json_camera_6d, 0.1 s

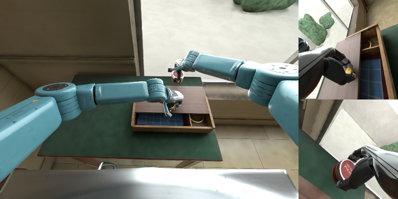R 164 -143 754, 0 53 85, 2 -85 53, 62, tips 14 8 124, 21 85 126, 4 86 126. L 114 40 626, 0 55 83, -83 47 -31, 17, tips 15 -30 124, 21 -62 126, 3 -64 125. Base. Head 0 57. Camera 1459, 0 -55 -83
{"right": {"position": [0.164, -0.143, 0.754], "rotation": [-1.000, -0.015, 0.008, 0.017, -0.846, 0.533], "gripper": 0.062, "thumb": [0.014, 0.008, 0.124], "index": [0.021, 0.085, 0.126], "middle": [0.004, 0.086, 0.126]}, "left": {"position": [0.114, 0.040, 0.626], "rotation": [0.563, 0.688, -0.457, -0.826, 0.469, -0.311], "gripper": 0.017, "thumb": [0.015, -0.030, 0.124], "index": [0.021, -0.062, 0.126], "middle": [0.003, -0.064, 0.125]}, "base": [0.000, 0.000, 0.000], "head": [-0.001, 0.987]}

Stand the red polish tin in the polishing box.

{"right": {"position": [0.166, -0.150, 0.743], "rotation": [-1.000, -0.014, 0.007, 0.016, -0.851, 0.525], "gripper": 0.047, "thumb": [0.014, 0.020, 0.124], "index": [0.021, 0.080, 0.125], "middle": [0.004, 0.080, 0.125]}, "left": {"position": [0.113, 0.039, 0.626], "rotation": [0.564, 0.689, -0.456, -0.826, 0.471, -0.310], "gripper": 0.003, "thumb": [0.015, -0.046, 0.119], "index": [0.020, -0.047, 0.120], "middle": [0.004, -0.058, 0.123]}, "base": [0.000, 0.000, 0.000], "head": [-0.001, 0.987]}
